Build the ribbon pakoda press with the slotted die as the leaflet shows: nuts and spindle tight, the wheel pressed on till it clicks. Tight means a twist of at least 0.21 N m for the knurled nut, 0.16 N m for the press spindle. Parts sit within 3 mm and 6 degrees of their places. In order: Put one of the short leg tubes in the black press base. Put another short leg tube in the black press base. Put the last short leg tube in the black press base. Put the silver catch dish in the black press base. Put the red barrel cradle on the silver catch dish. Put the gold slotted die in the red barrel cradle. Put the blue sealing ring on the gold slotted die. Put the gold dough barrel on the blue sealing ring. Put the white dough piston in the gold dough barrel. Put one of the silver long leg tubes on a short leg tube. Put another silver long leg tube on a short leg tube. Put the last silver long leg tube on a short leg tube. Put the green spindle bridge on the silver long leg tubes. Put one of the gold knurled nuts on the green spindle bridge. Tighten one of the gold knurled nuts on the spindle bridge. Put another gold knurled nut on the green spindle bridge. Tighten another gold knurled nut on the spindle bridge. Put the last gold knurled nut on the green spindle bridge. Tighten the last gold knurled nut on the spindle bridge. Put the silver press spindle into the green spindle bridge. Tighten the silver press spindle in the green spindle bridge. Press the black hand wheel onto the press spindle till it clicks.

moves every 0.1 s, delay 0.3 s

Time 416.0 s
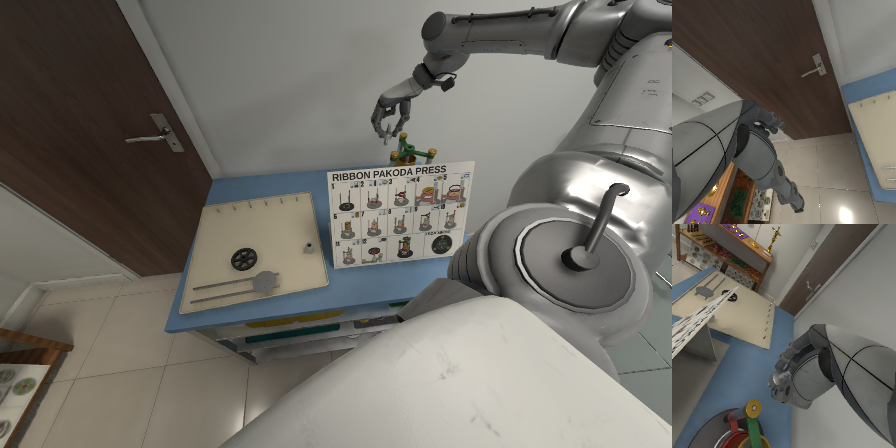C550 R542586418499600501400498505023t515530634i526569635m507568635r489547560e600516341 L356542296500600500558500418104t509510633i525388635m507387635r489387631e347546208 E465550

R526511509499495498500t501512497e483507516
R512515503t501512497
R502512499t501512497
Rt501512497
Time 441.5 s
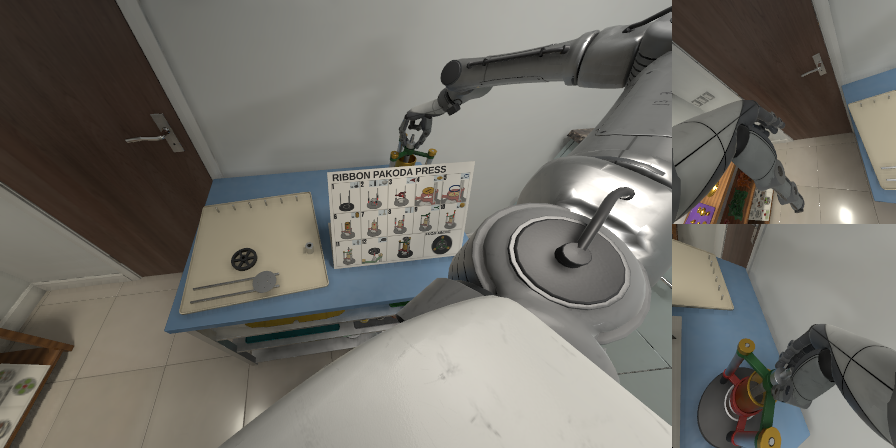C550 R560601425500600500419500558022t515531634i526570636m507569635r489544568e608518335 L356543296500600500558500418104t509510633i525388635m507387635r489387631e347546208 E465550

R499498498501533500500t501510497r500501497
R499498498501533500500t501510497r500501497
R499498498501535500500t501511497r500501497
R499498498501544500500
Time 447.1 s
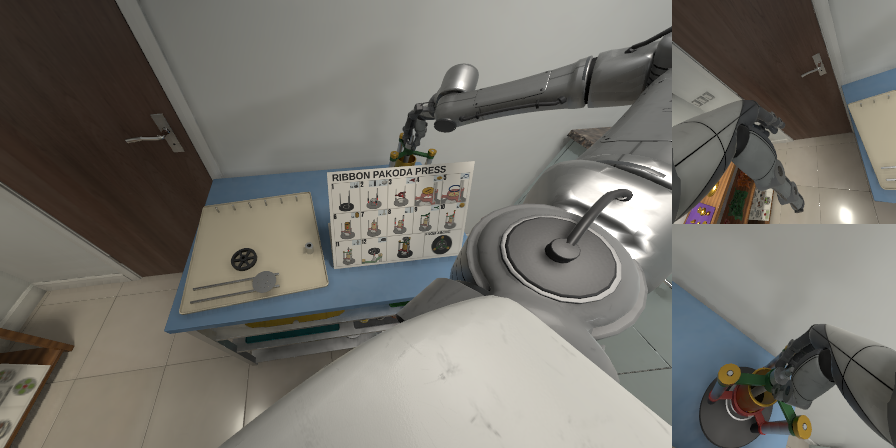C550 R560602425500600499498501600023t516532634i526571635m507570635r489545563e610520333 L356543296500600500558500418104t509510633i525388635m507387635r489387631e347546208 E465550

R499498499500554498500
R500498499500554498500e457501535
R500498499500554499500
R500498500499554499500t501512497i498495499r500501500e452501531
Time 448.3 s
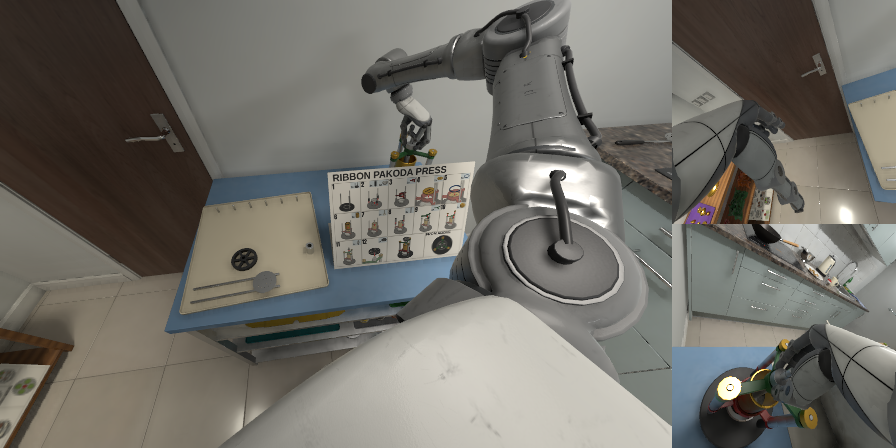C550 R560602425500600500573501432024t515530634i526570635m507571635r489546561e565524363 L356543295500600500558500418104t509510633i525388635m507387635r489387631e347546208 E465550

Rt499496500i500504500m500504500
Rt499495500i500505500m500505500r500499505
Rr500499506
Rt500499500r500500507
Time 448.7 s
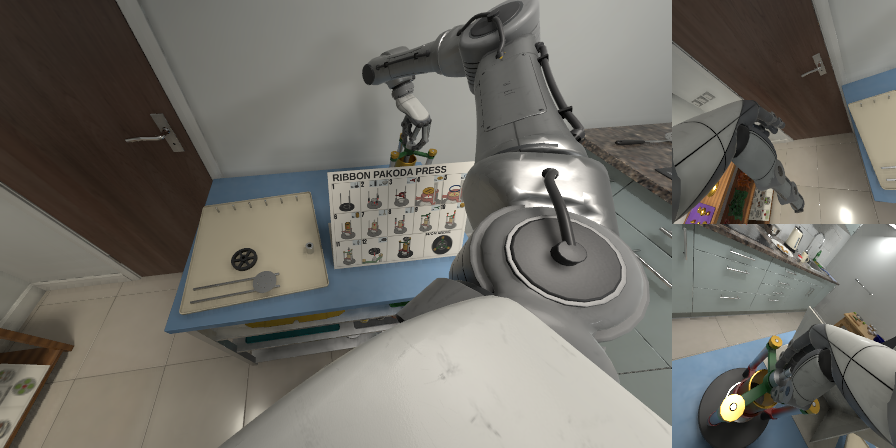C550 R560601425500600500565500424028t515528635i526572636m507572635r489546561e564524364 L356542295500600500558500418104t509510633i525388635m507387635r489387631e347546208 E465550

R500499499500495500500r500499506
R500499498500476500500
R501498498500457500500r500499503e521484489
R501498497501448500500
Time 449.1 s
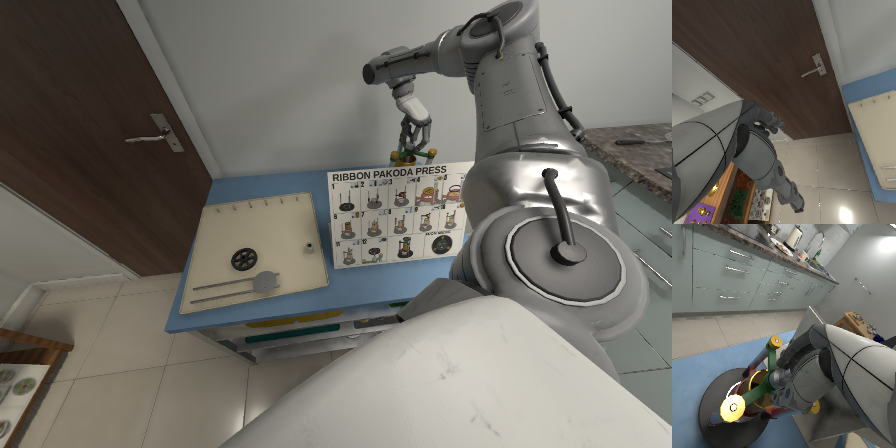C550 R560601425500600500565500424036t514524635i526576636m507577635r489545567e564524364 L356543295500600500558500418104t509510633i525388635m507387635r489387631e347546208 E465550

R500498497501447500500
R500499498500446500500
R500499499500446500500e538495478
R500500499501447501500
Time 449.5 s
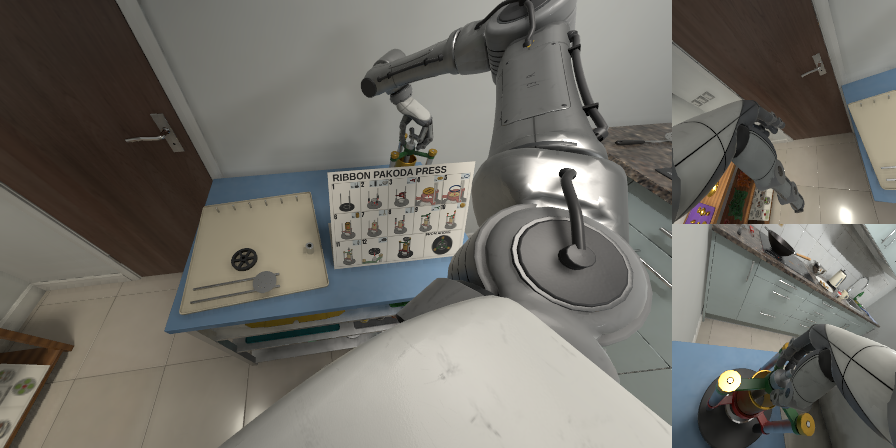C550 R560601425500600500597500477036t514524635i526576636m507577635r489544571e577518357 L356543295500600500558500418104t509510633i525388635m507387635r489387631e347546208 E465550

R500499499501447501500
R501499498501447501500
R500498498500447501500
R501499498500446501500
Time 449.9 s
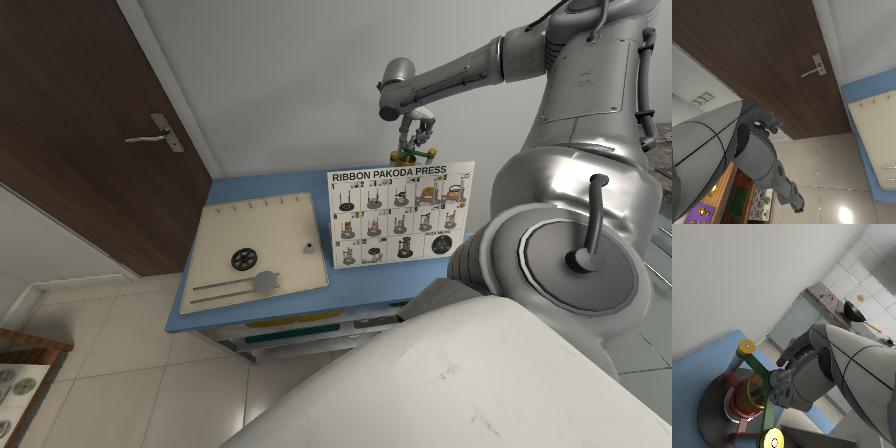C550 R560601426501600499585500553036t514524635i526576636m507577635r489544571e595517347 L356543295500600500558500418104t509510633i525388635m507387635r489387631e347546208 E465550

R501499499501447502500
R501498498501451502500
R501497499500455502500
R502498500500460501500
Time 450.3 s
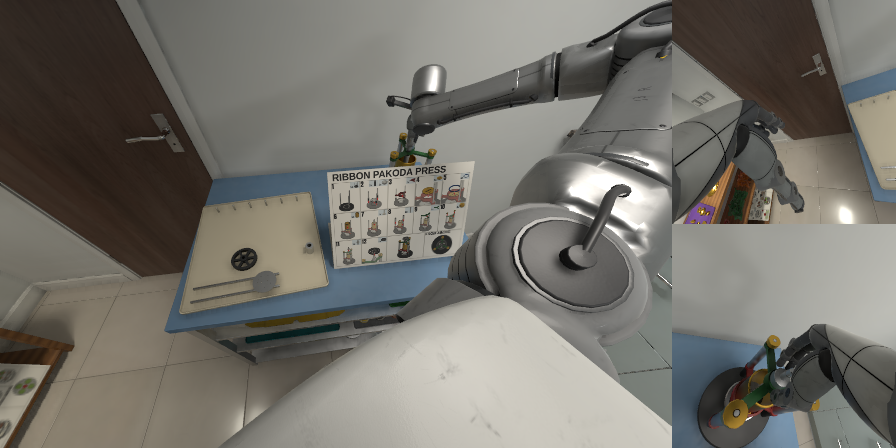C550 R560602425502600499522501598036t514524635i526576636m507577635r489544571e609519334 L356543296500600500558500418104t509510633i525388635m507387635r489387631e347546208 E465550

R501498500501465501500
R501498500500468501500
R500497499500473501500
R499497499500485501500
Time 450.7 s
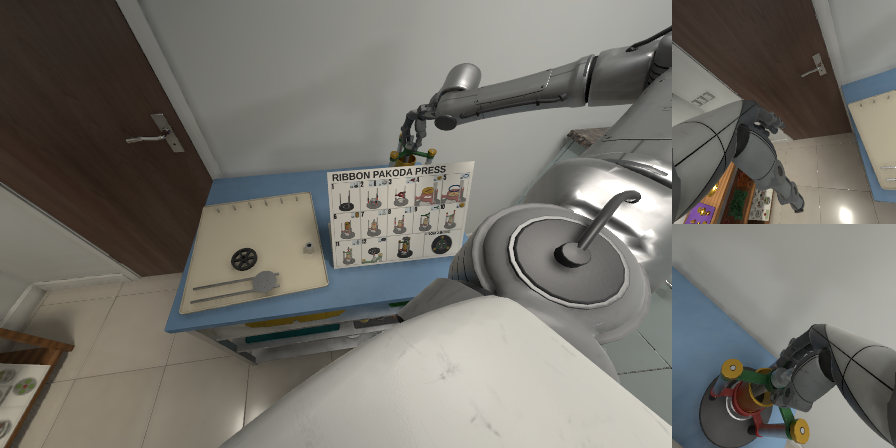C550 R560602425501600499459501591036t514524635i526576636m507577635r489544571e611519331 L356543296500600500558500418104t509510633i525388635m507387635r489387631e347546208 E465550

R499498499500495500500t501504500i500497500m500498500
Rt501506500i500494500m500495500
Rt501506500
Rt501506500i500494500m500495500
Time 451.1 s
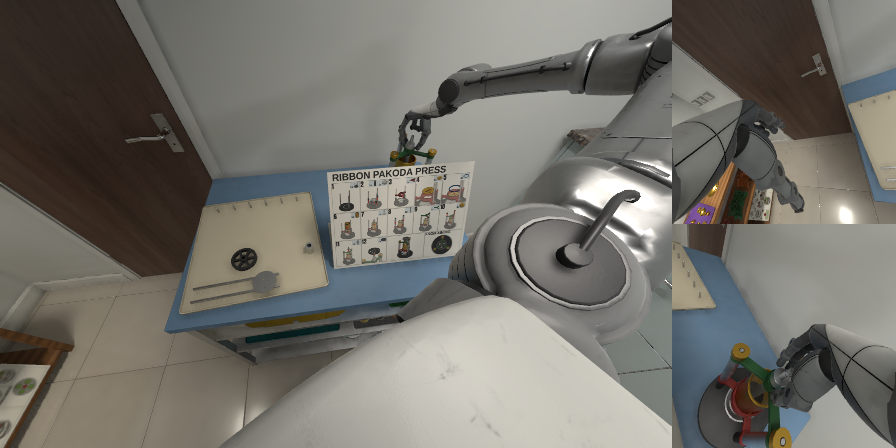C550 R560601426500600500433500574036t514524635i526576636m507577635r489544571e610519332 L356543296500600500558500418104t509510633i525388635m507387635r489387631e347546208 E465550

Rt500501500i500494500m500495501
Ri499499499m500495500
Rt501511497i499494498m499496498r500500499
R501499498t503525492i498489496m499492495r500500497
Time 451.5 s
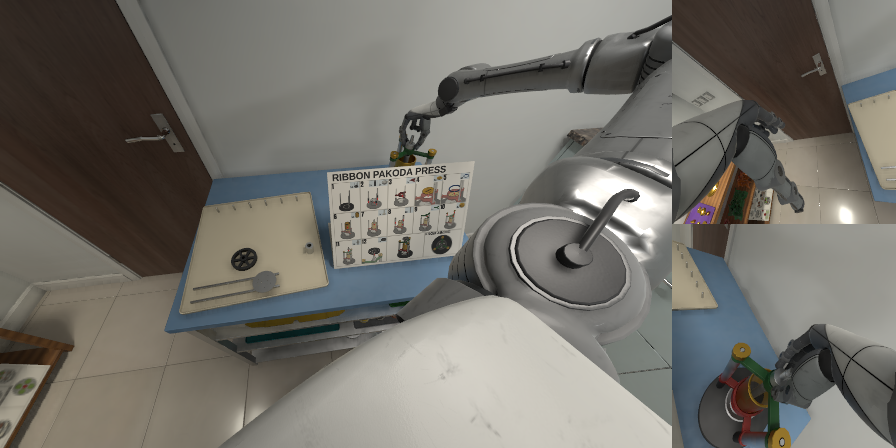C550 R560601426500600500433500574025t515529635i526570636m507571636r489544571e610519333 L356543296500600500558500418104t509510633i525388635m507387635r489387631e347546208 E465550

R501499498500503500500t504535487i498484495m499487494
R501498498500511500500t504534487i497483495m499486494r500500497
R500498498500519500500t503533487r500500497
R499498498501521500500t503531487i496482494r500500497
R499498499501521500500t503531487r500500497
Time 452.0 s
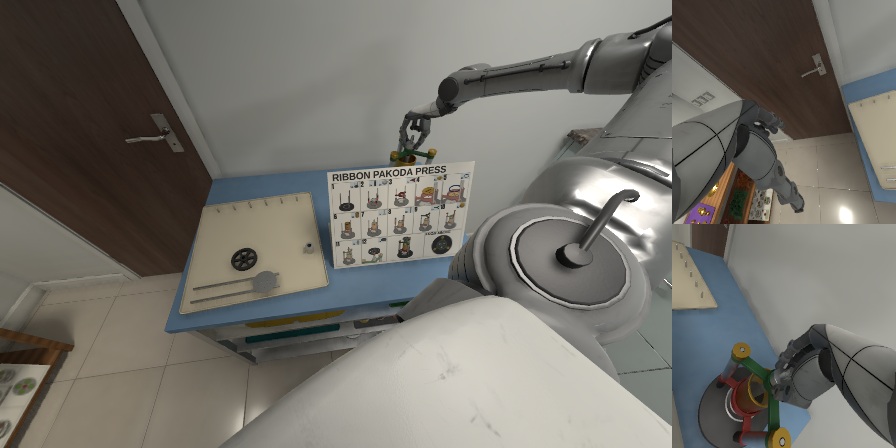C550 R560602426501600500436501576021t516532634i527570635m507570635r489544568e610519332 L356543296500600500558500418104t509510633i525388635m507387635r489387631e347546208 E465550

R499498499501522501500t503531487r500501497
R500498499501522501500t503531487r500501497
R500498499500522500500t503531487r500501497
R500498499500522500500t503531487
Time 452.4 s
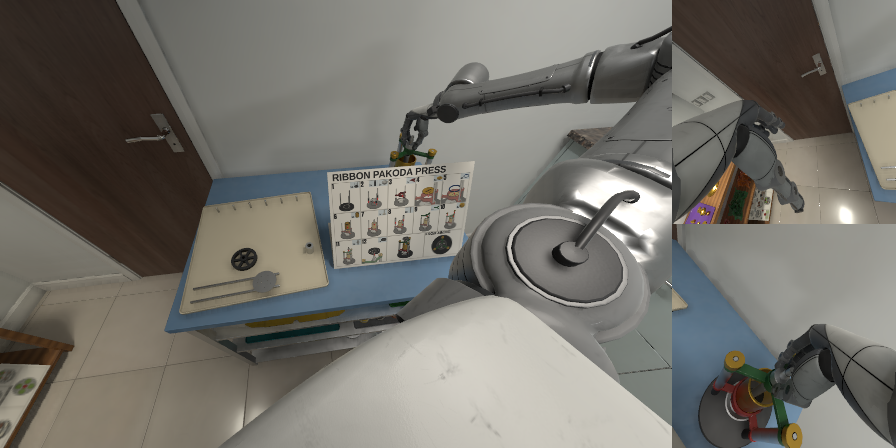C550 R560601425501600500461500592020t516533634i527569636m506569635r489544565e612519330 L356543296500600500558500418104t509510633i525388635m507387635r489387631e347546208 E465550

R501498499500522500500t503531487m500486494r500501498
R501498499500519500500t503531487i497485494
R501498500500511500500t502531488r500502499
Rt502531488i497486495
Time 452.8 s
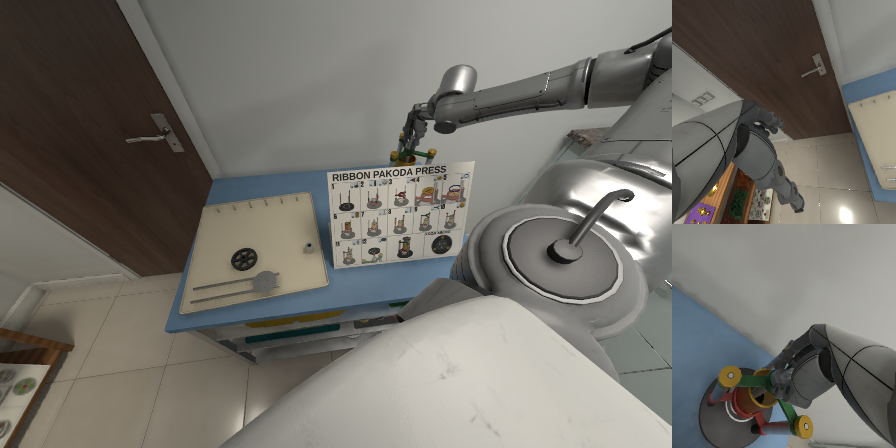C550 R560601425500600500491500600020t516533634i527568635m506570635r489545561e611520332 L356543296500600500558500418104t509510633i525388635m507387635r489387631e347546208 E465550

Rt502531487m500484493
Rt502531487
R501499499500500500500t502531487
Rt502531487
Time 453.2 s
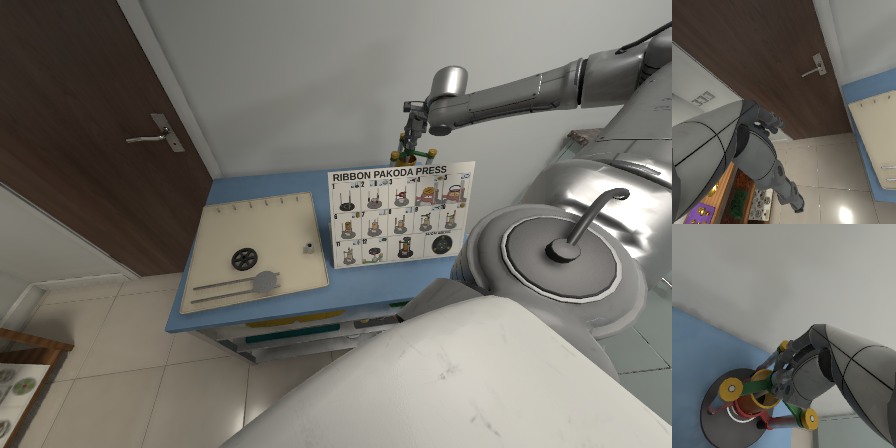C550 R559601425500600500504500600020t516533634i527566635m506571635r489547560e611520333 L356543296500600500558500418104t509510633i525388635m507387635r489387631e347546208 E465550

Rt502531487
R501499499t502531488
R500499499500500500500t502531488
Rt502531488
Rt502531488
Rt502531488
Rt501525491i497489496m499487495
Rt500510498i499496499m500495499
Rt500499500i500501500m501500500
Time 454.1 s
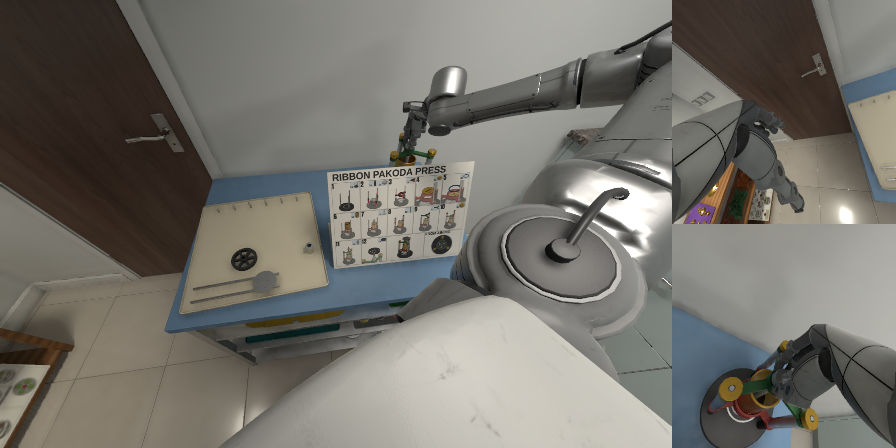C550 R559601425500600500503500600021t515532634i527567635m507571635r489547560e610520333 L356543296500600500558500418104t509510633i525388635m507387635r489387631e347546208 E465550

Rm500501500
Ri500501500
Rt500500499i500501500m500501500
Rt500498500i500503500m500502500
Rt499494500i500508500m500507500r500499503
Rt499491500i499511500m500509500r500499505
Rt499494500i499507500m500506500r500499506
Ri498503500m500501500r500499506
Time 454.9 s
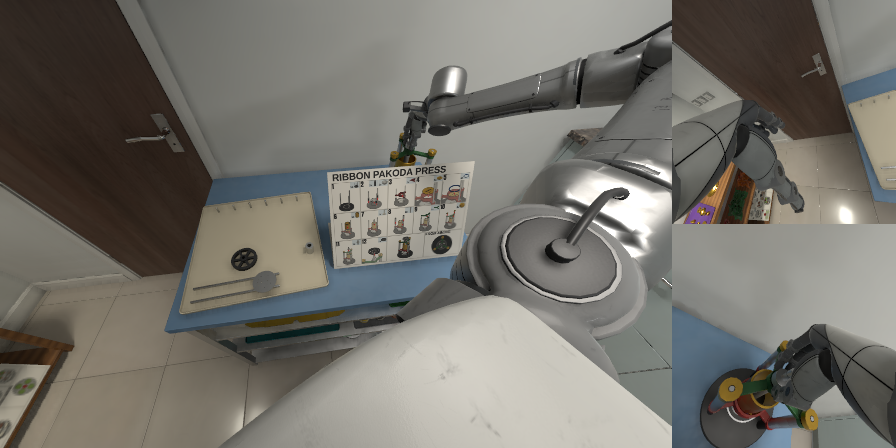C550 R559602425500600500503500600027t515529634i528570635m507574635r489547560e610520333 L356543296500600500558500418104t509510633i525388635m507387635r489387631e347546208 E465550

Ri499500500m500498500r500499505
R500497498t500501500r500498504
R501489499500501500500r500498503
R502479499500502500500t500499500i500502500m500501500
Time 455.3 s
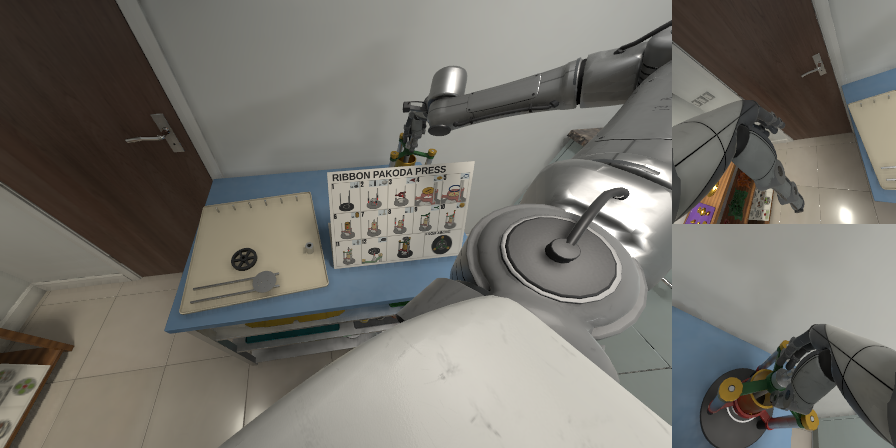C550 R559602425500600500503500600041t514522634i526579635m507581635r489545568e610520333 L356543296500600500558500418104t509510633i525388635m507387635r489387631e347546208 E465550

R502465499t499495500i500506500m500505500
R499455498500500499500t499491500i500509500m500508500
R488449492500498499500t498489500i500510500m500510500
R474450484500497500500t498489500i500511500m500511500
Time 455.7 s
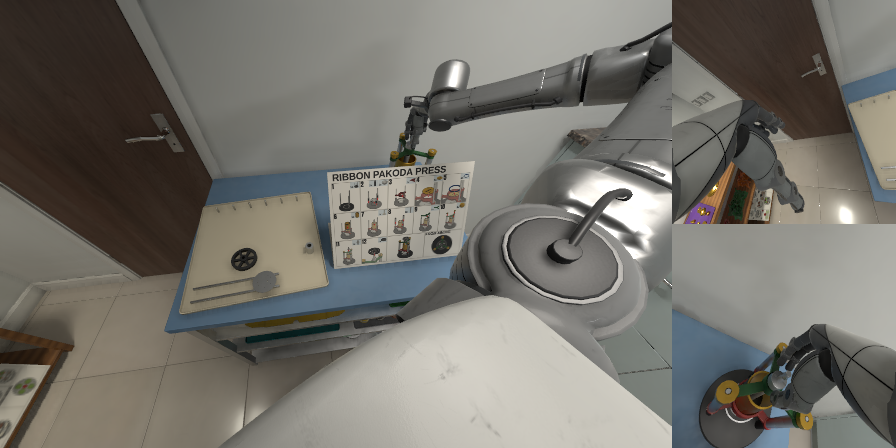C550 R560596425500600500505500600041t514522634i526580635m507580635r489543571e611519330 L356543296500600500558500418104t509510633i525388635m507387635r489387631e347546208 E465550

R459464475500496500500t498489500i500511500m500511500
R448483469500495499500t498489500i500511500m500511500
R443497466500494499500t498489500i500511500m500511500
R441505465499493500500t499491500i500509500m500509500
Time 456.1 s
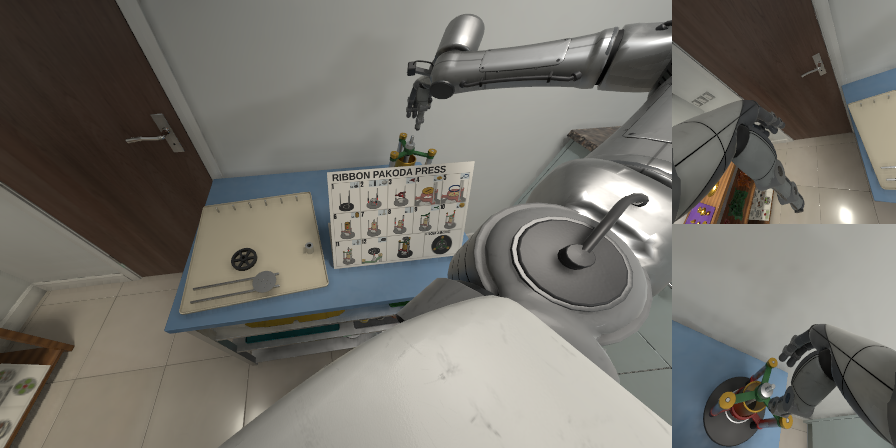C550 R552575421500600501502499600066t512510634i526592635m507592635r489543571e612517329 L356543296500600500558500418104t509510633i525388635m507387635r489387631e347546208 E465550

R442508465499492500500
R442509465499492500500e475493524
R442509465499492501500
R443508465500492501500
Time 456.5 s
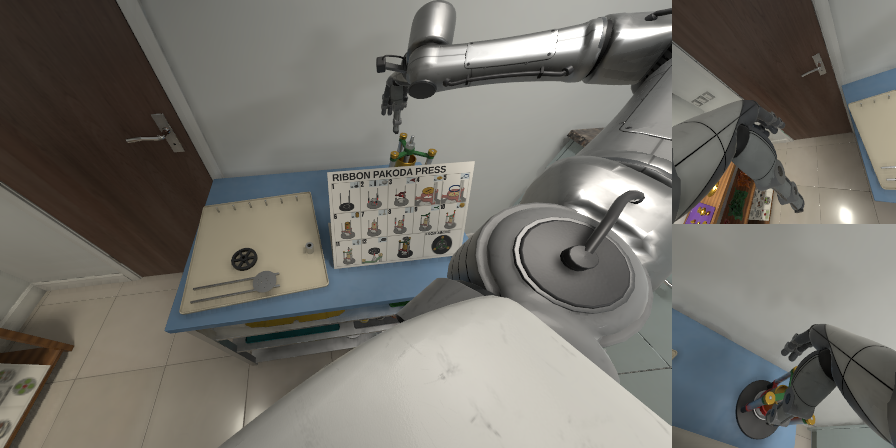C550 R529575407501600501493499600093t510497634i526606635m507605635r489543571e606516336 L356543296500600500558500418104t509510633i525388635m507387635r489387631e347546208 E465550

R443509465499492500500
R443509466499491500500e458496529
R443509466499491501500e454494527
R444508465500491501500e450495525
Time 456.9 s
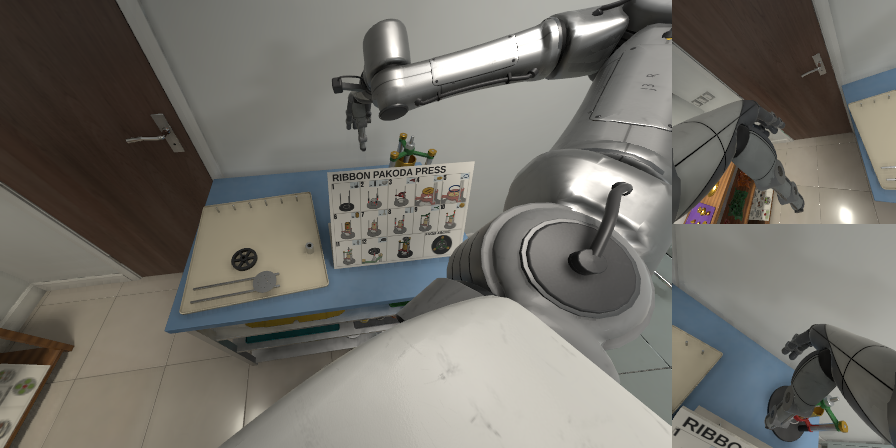C550 R504579393501600501481499598095t510496634i526607635m507606635r489543571e593514347 L356543296500600500558500418104t509510633i525388635m507387635r489387631e347546208 E465550

R444507465500491501500
R444508466500492500500
R443509466500492500500
R444509466499492501500e438501514
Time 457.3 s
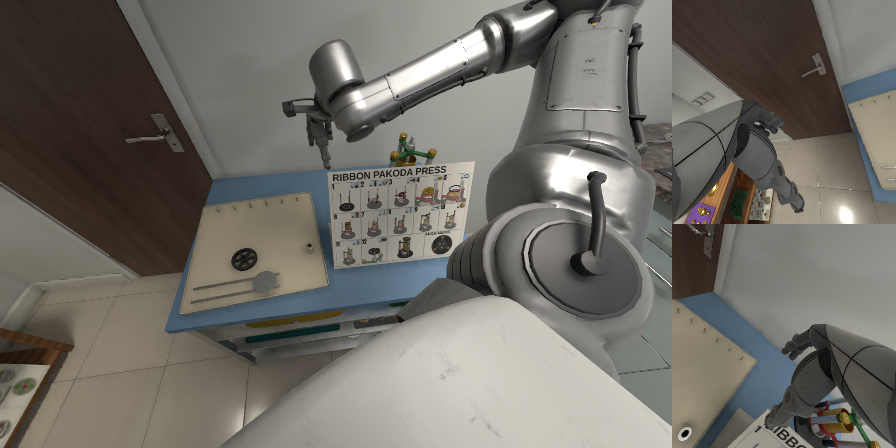C550 R480583378501600501469500595095t510496634i526607635m507606635r489543571e572512357 L356543296500600500558500418104t509510633i525388635m507387635r489387631e347546208 E465550

R444508466499492501500e437501509
R445508466500493501500e437504506
R445512466500493501500e435508502
R447518467500494501500
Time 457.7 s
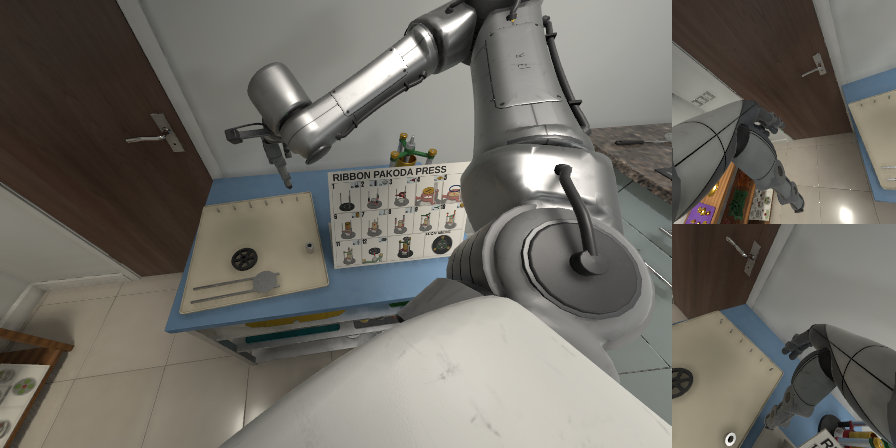C550 R455587364501600500458501591095t510496634i526607635m507606635r489543571e546512364 L356543295500600500558500418104t509510633i525388635m507387635r489387631e348546208 E465550

R455531472500495501500
R464544478500495501500
R480556487e467542501
R494563495500498501500e481547503
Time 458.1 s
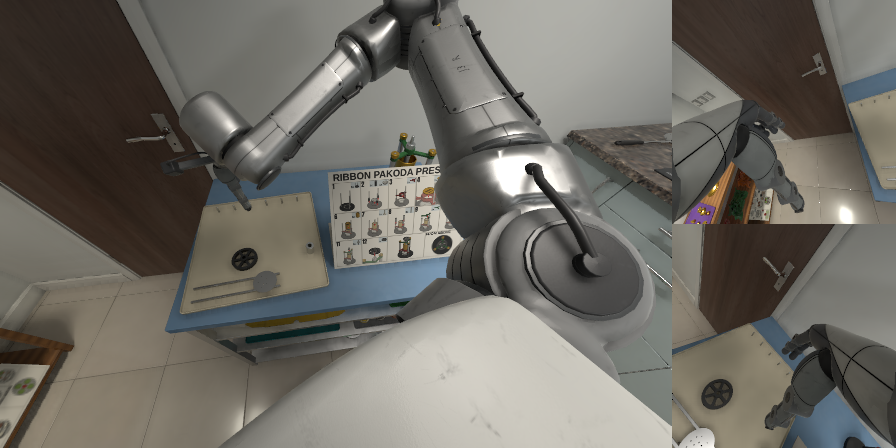C550 R431594350501600500450501586095t510496634i526607635m507606635r489543571e519518364 L356543295500600500558500418104t509510633i525388635m507387635r489387631e348546208 E465550

R501565499e490550504
R503563501e492550501
R503555501e495543500 Le499503503
R503545500e495536498
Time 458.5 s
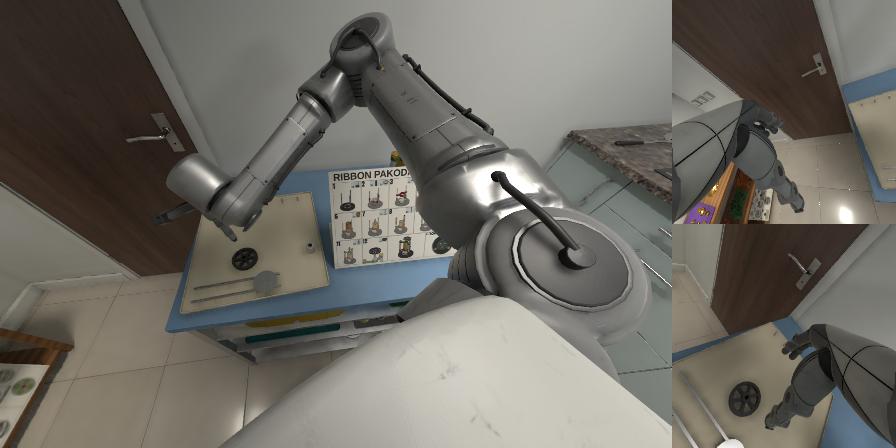C550 R423619345502600500446501584095t510496634i526607635m507606635r489543571e509536364 L357543295500600500558500418104t509510633i525388635m507387635r489387631e348546208 E465550

R503532501e497525498
R503523500
R503512500
hold
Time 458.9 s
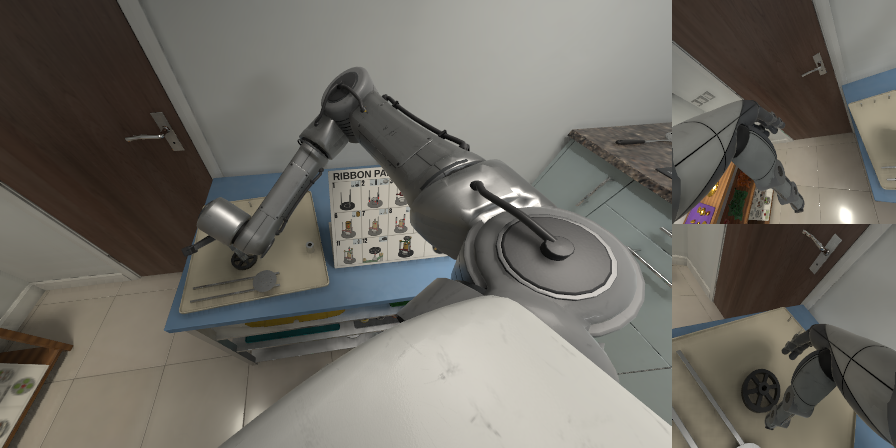C550 R423640344502600500446501584095t510496634i526607635m507606635r489543571e506551364 L357543295500600500558500418104t509510633i525388635m507387635r489387631e348546208 E465550

hold
hold
R501499500
hold
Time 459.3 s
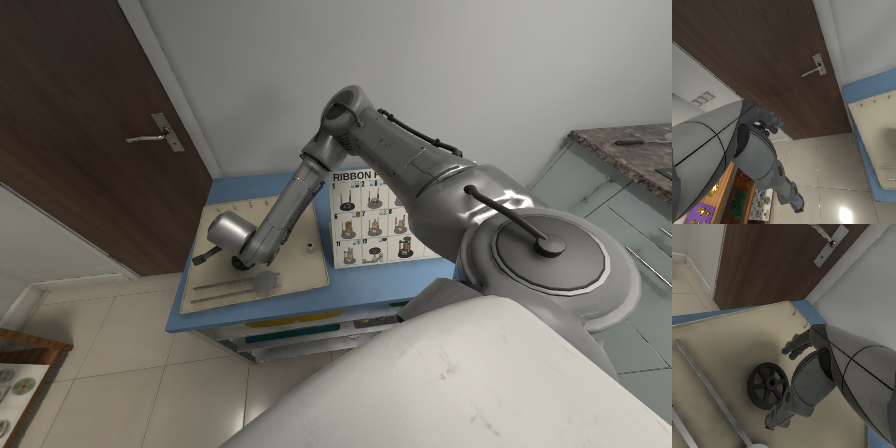C550 R424645345501600500446500584095t510496634i526607635m507606635r489543571e506553364 L357542295500600500558500418104t509510633i525388635m507387635r489387631e348546208 E465550

R502499501
hold
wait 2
R501508500500499501500
R501517499500498502500
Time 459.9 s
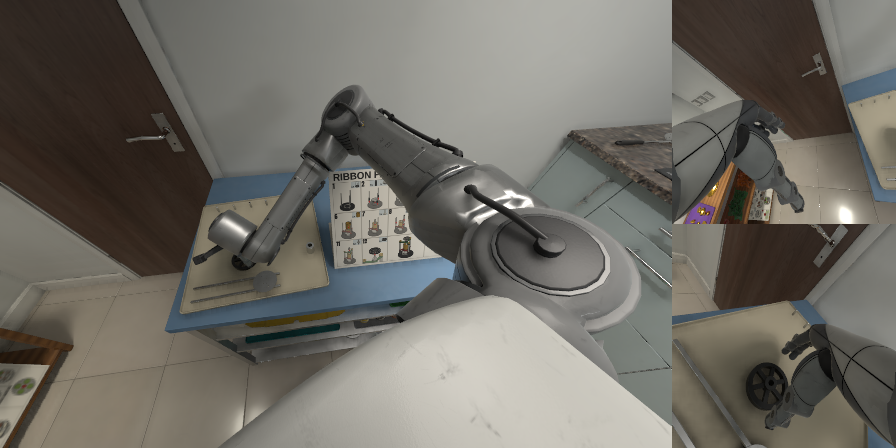C550 R424645345501600500446500584095t510496634i526607635m507606635r489543571e506553364 L357542295500600500558500418104t509510633i525388635m507387635r489387631e348546208 E465550

R501520499
R501518499e497513497
R501510499
hold
